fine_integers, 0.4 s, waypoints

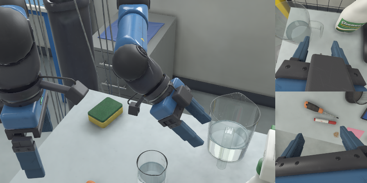R 683 -216 1144, 0 0 -100, 95 -31 0, 94. L 686 122 1050, 46 56 -69, 70 -71 -10, 60. Camera 1092 -190 1568, -72 29 -63, 38 92 -2
68305,-21560,114365,-25371,-18515,0,9400,68583,12178,105004,-24097,-9246,-9635,6002

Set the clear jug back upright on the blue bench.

done
